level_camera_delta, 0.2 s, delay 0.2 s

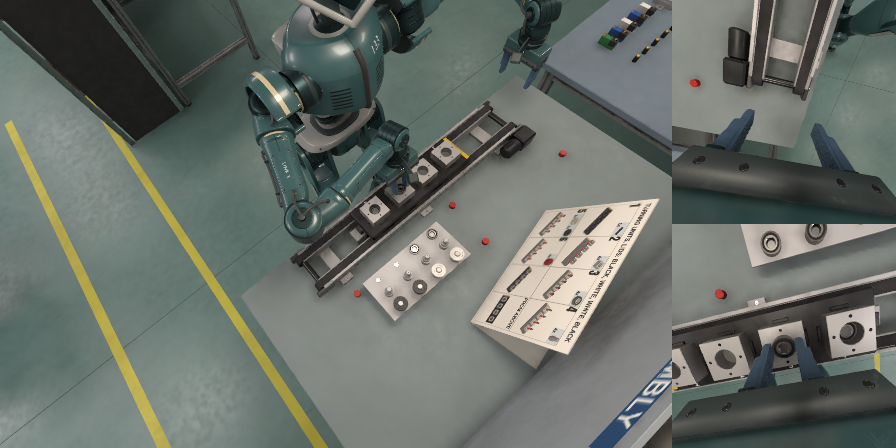R 67 930 494, 11 98 -14, -78 0 -62, 31. L 424 872 810, 0 100 0, -63 0 78, 80. Base. Camera 1943, -12 92 38, 99 13 0

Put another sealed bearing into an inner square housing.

R500503502500500500488 L500500500 B500500500
